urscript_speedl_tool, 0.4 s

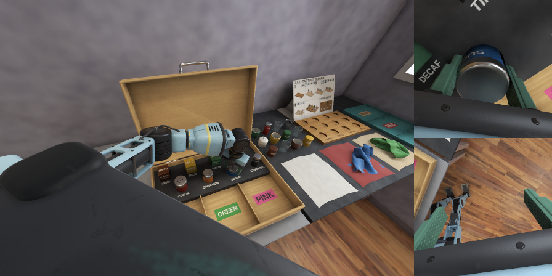R 563 208 85, 0 100 0, 90 0 -43, 110. L 128 588 400, 0 100 0, 79 0 -61, 58. Base. Head 26 43. Camera 1446, 0 68 73, 100 0 0

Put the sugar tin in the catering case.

speedl(in_tool([0.000, 0.000, 0.000, 0.00, 0.00, 0.00]), a=5) # right
rq_move(0) # right
speedl(in_tool([-0.002, 0.001, 0.002, 0.01, 0.00, 0.00]), a=5) # left
rq_move(96) # left
set_base([0.000, 0.000, 0.000])
set_head([0.00, 0.00])
